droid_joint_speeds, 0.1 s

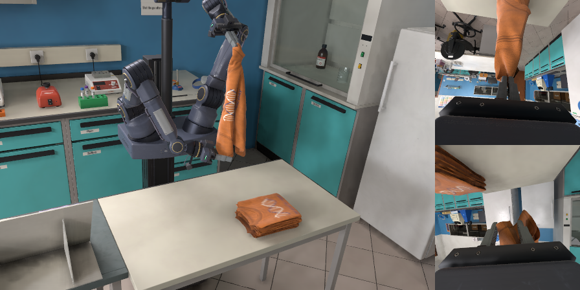R joints -7 50 2 112 107 48 -168, 479 80 189, 30 92 -25, -95 31 0, 42. L joints 2 2 60 78 -58 83 49, 423 108 635, 81 6 -58, -7 100 1, 3. Torso joints 575. Base. Camera 1665 -644 898, -79 44 -43, 47 88 6

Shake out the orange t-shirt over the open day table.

[0.01, 0.00, -0.01, 0.01, 0.05, 0.04, -0.15, 0.71, 0.00, 0.00, 0.00, 0.00, 0.00, 0.00, 0.00, 0.98, 0.000, 0.000, 0.000, 0.00]
